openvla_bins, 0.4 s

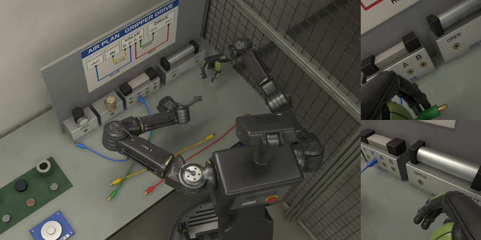R 130 -194 2103, -24 87 43, -82 -42 39, 30, tips 15 25 124, 24 70 125, 6 70 125, -10 40 66, -21 39 59. L -40 -43 2030, 5 32 95, 62 73 -28, 11, tips 15 -33 124, 24 -59 125, 6 -58 125, -10 -43 56, -22 -42 51. Base. Camera 1856, 6 -48 -88

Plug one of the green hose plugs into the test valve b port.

128 128 128 128 128 128 80 128 128 128 128 128 128 128 128 128 128 128 128 128 128 128 126 123 134 134 127 129 0 128 128 128 128 128 128 128 128 128 128 128 128 128 128 128 128 128 128
